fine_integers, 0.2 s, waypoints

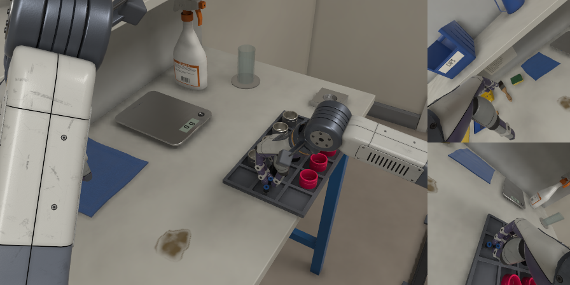R 506 -536 30, 0 0 -100, 98 -21 0, 4, tips 15 36 124, 24 55 126, 7 55 126, -10 42 60, -22 40 54. L 614 -116 368, 0 0 -100, -100 0 0, 96, tips 15 12 123, 21 -106 124, 4 -106 125, -13 -107 122, -28 -104 102. Camera 228 105 709, 43 -64 -64, -84 -54 -2
50641,-53567,3049,-24393,-19790,-29,423,1468,3582,12431,2361,5481,12555,652,5528,12613,-966,4175,5962,-2180,4017,5375,61396,-11631,36838,22213,-22213,-11,9600,1502,1196,12309,2112,-10564,12424,396,-10617,12530,-1256,-10692,12153,-2815,-10437,10222

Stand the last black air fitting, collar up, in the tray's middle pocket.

50609,-53664,2449,-24397,-19791,-20,0,1398,4085,12299,2332,5356,12518,574,5234,12381,-969,4179,5972,-2158,4015,5378,61375,-11624,36845,22214,-22217,-14,9600,1502,1196,12309,2111,-10564,12424,396,-10617,12530,-1256,-10692,12153,-2815,-10437,10222
